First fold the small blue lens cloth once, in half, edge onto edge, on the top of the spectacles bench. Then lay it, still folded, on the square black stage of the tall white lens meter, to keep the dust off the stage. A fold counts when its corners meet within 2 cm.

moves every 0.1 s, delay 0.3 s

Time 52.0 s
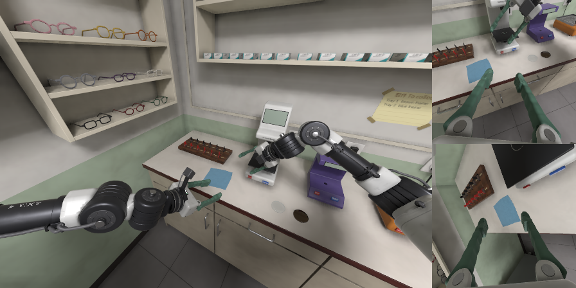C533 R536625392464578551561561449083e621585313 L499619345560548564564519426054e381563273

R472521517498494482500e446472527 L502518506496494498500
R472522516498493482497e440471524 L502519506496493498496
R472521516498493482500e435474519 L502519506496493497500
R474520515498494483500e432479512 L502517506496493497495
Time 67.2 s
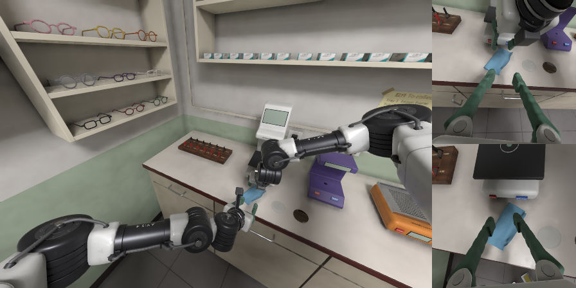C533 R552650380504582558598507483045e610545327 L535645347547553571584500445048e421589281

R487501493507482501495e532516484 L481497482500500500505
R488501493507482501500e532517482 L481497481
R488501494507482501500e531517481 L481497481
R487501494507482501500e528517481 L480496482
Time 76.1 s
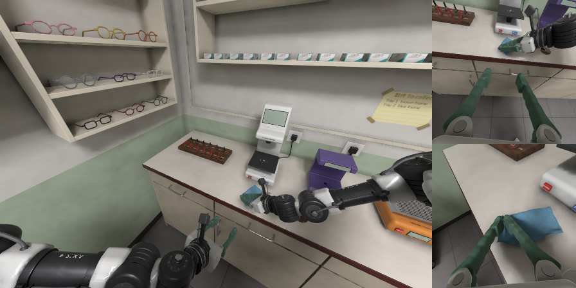C533 R536664372455561565582500558002e632568312 L510640322547553571584500445061e393585274

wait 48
Re501505498
Re505511493
Re507515490
Re507516489
Re507517488
Re507516488
Re505516489
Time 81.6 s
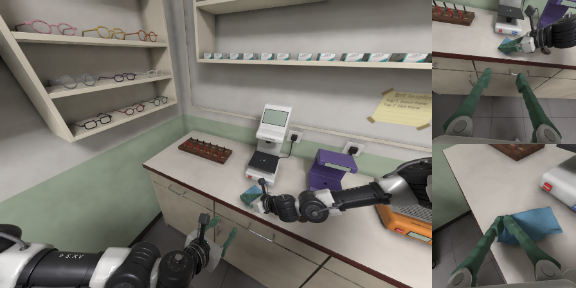C533 R536664372455561565582500558002e635573309 L510640322547553571584500445061e393585274

Re505515489
Re504515489
Re504515489
Re503516488
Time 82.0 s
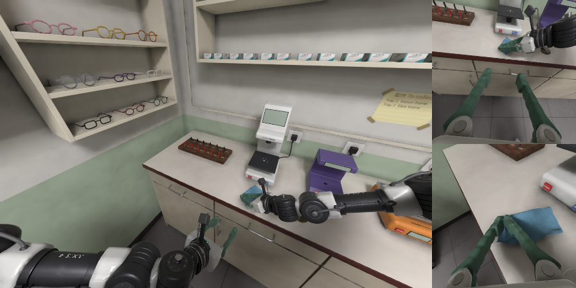C533 R536664372455561565582500558002e637577305 L510640322547553571584500445061e393585274

Re503516488
R500505499e502515489
Re502515489
Re501516488
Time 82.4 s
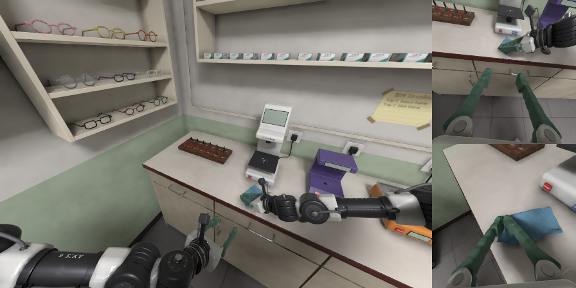C533 R536664372455561565582500558002e639583300 L510640322547553571584500445061e393585274

Re501516487
Re500516488
Re500516488
Re499517487
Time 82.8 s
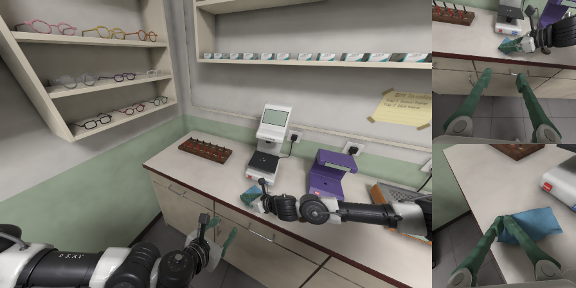C533 R536664372455561565582500558002e640589296 L510640322547553571584500445061e393585274

Re499517486
Re498518486
Re497518486
Re496519485
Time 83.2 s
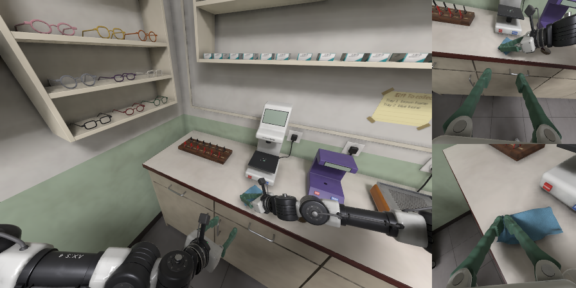C533 R536664372455561565582500558002e640595291 L510640322547553571584500445061e393585274

Re495519485
Re494519485
Re493520484
Re492521483
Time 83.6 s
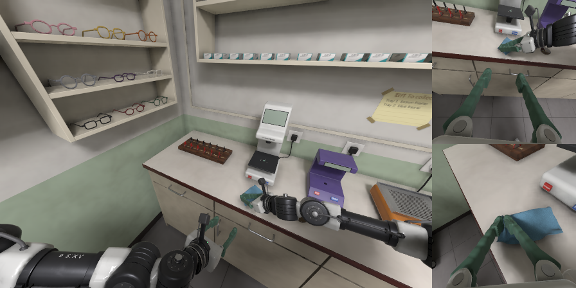C533 R536664372454561564582500558002e639602285 L510640322547553571584500445061e393585274

Re490521483
Re489521483
Re488522482
Re486522482
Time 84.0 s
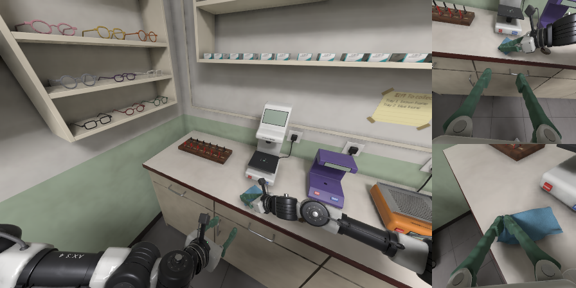C533 R536664372454561564582500558002e636610279 L510640322547553571584500445061e393585274

Re484522482
Re482521482
Re480521482
Re478521482
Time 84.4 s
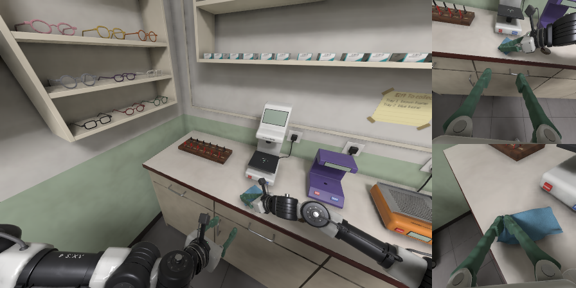C533 R536664372454561564582500558002e632618272 L510640322547553571584500445061e393585274

Re477521483
Re475520484
R501504500e475518485
R504492502e486508496
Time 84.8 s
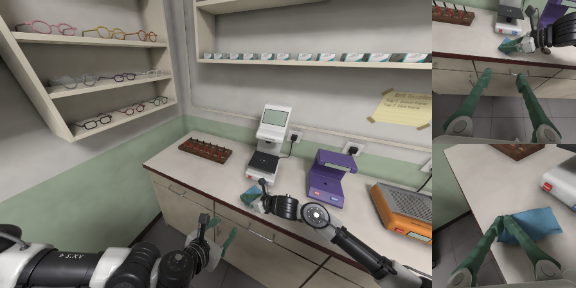C533 R536664372454561565582500558002e624627265 L510640322547553571584500445061e393585274

R508478505e501497509
R511465509e509490519
R511462508
R511460508
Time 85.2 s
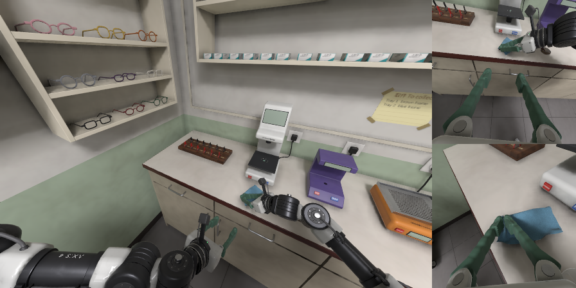C533 R537663371454562564582500558002e615633260 L510640322547553571584500445061e393585274

R511461508
R512462508
R513462508e511480526
R516468507500502500500
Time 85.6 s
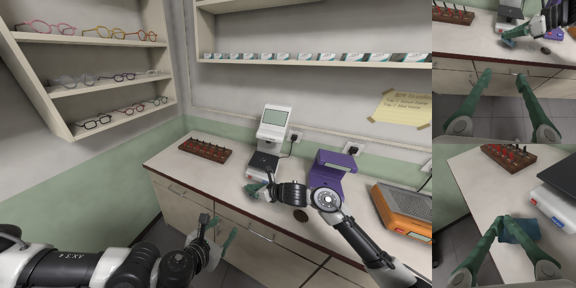C533 R541647375455562564582500558002e619628269 L510640322547553571584500445061e393585273

R519475505501505500500
R518484503501510500500
R517490502501515500500
R516495501502518500500
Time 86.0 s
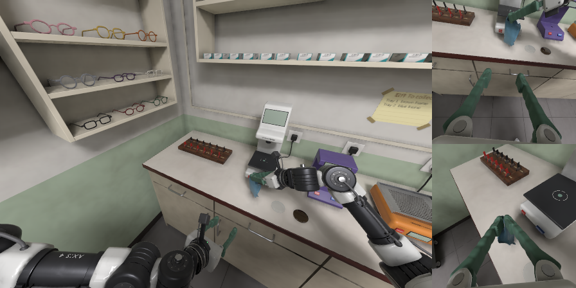C533 R547632378455561565582500557002e624620279 L510640322547553571584500445061e393585273

R516497500502518500500
R517498499502518500500e490512494
R519499499502519500500e489513493
R520500499502519500500e492511492
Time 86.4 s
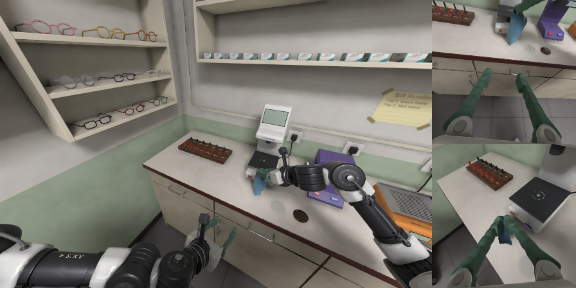C533 R555627379471559575593499536002e625620278 L510641322547553571584500445061e393585273

R520500499503518500500e502502491
R519500499502518500500e515492498
R520500498502518500500e523479508
R520498498502519500500e525474515
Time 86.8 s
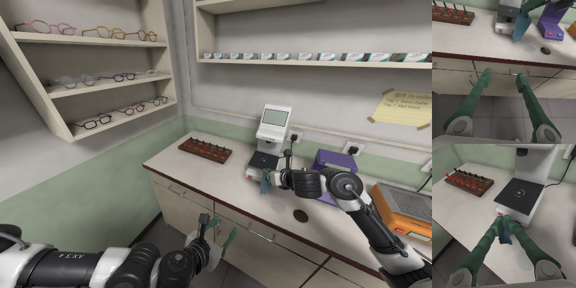C533 R562626379489557581599499514002e622623276 L510640322547553571584500445061e393585273

R521500498502518499500e515479516
R520500498502518500500e504487516
R520499498503518500500e497493515
R518500497502517500500e492499511
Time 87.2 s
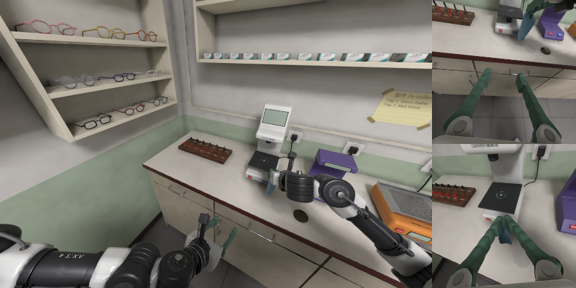C533 R571626378512555583599499487002e629617277 L510640322547553571584500445061e393585273

R516500498502515500500e491501509
R510500499501509500500e493502506
Re496502503
R500500500500501500500
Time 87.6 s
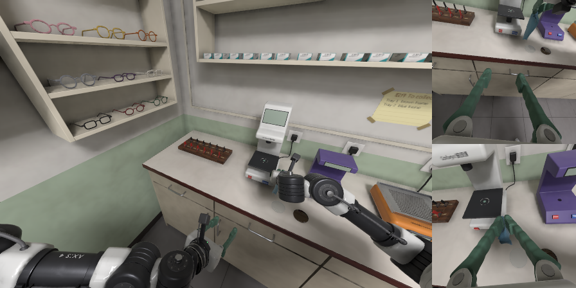C533 R580626377535552578591500460002e629613284 L510640322547553571584500445061e393585273

R500500500
hold
hold
hold
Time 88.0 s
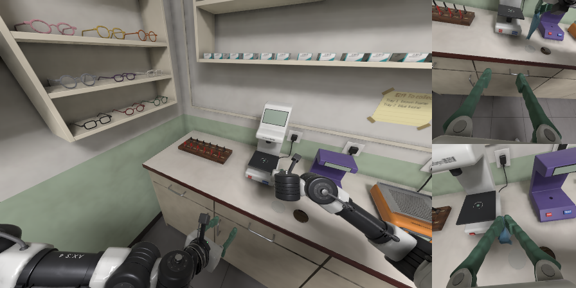C533 R582626377539551576589500454002e628613285 L510640322547553571584500445061e393585273

hold
hold
hold
hold
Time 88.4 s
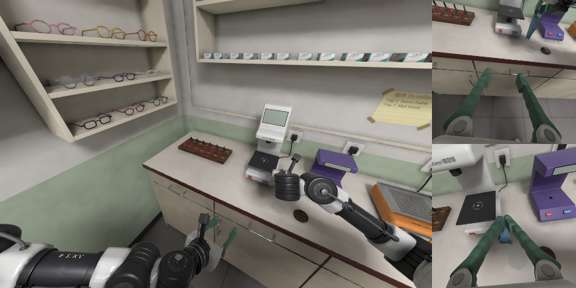C533 R582626377539551576589500454002e628614284 L510640322547553571584500445061e393585273

hold
hold
hold
hold
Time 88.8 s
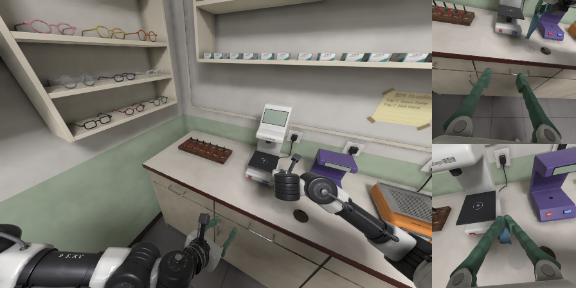C533 R582626377539551576589500454002e628613284 L510640322547553571584500445061e393585273

hold
hold
hold
hold
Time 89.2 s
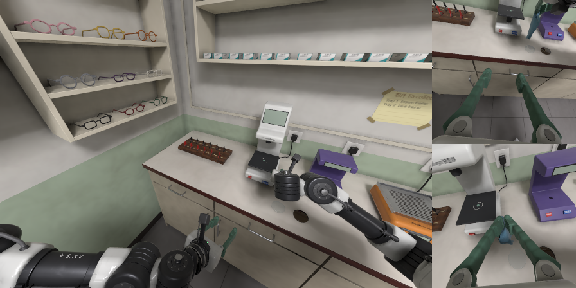C533 R582626377539551576589500454002e628613284 L510640322547553571584500445061e393585273

hold
hold
hold
hold
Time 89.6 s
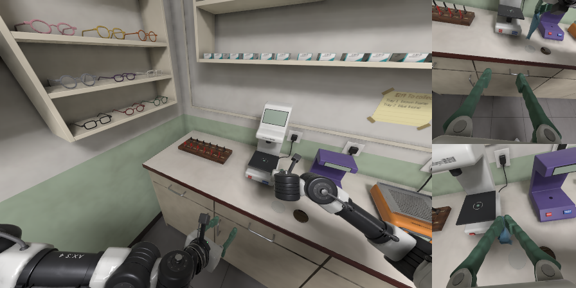C533 R582626377539551576589500454002e628614284 L510640322547553571584500445061e393585273

hold
hold
hold
hold
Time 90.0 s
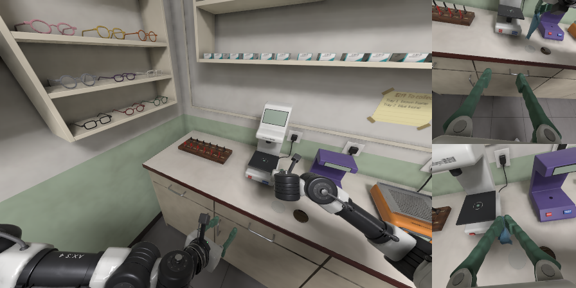C533 R582626377539551576589500454002e628613284 L510640322547553571584500445061e393585273

hold
hold
hold
hold
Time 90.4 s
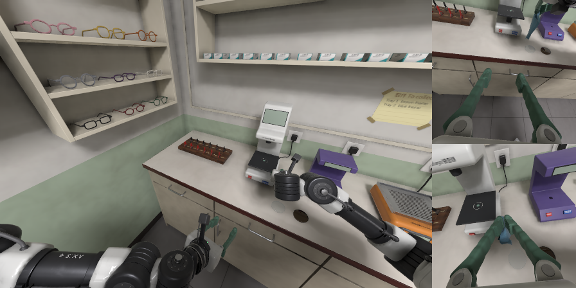C533 R582626377539551576589500454002e628614284 L510640322547553571584500445061e393585273

hold
hold
hold
hold
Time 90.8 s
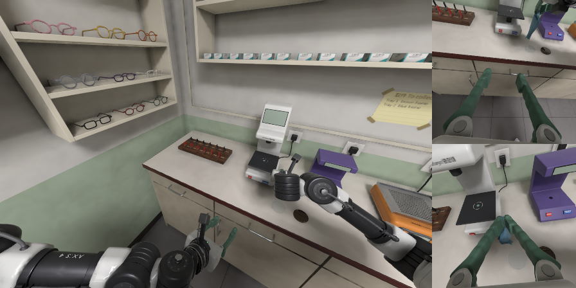C533 R582626377539551576589500454002e628614284 L510640322547553571584500445061e393585273

hold
hold
hold
hold
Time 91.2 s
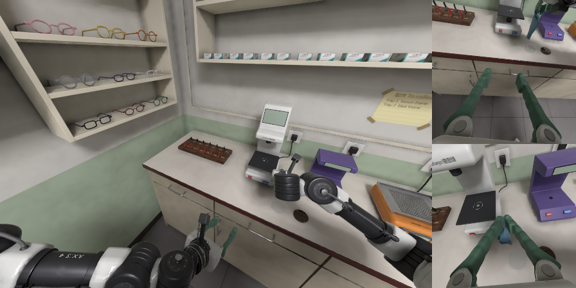C533 R582626377539551576589500454002e628613284 L510640322547553571584500445061e393585273

hold
hold
hold
hold
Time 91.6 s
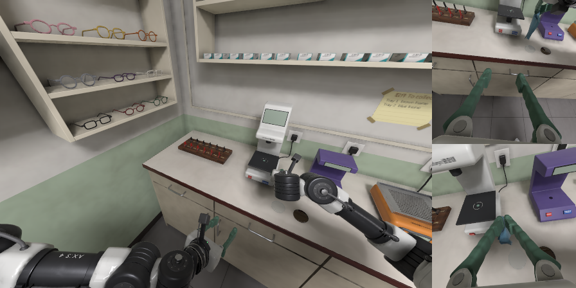C533 R582626377539551576589500454002e628613284 L510640322547553571584500445061e393585273

hold
hold
hold
hold
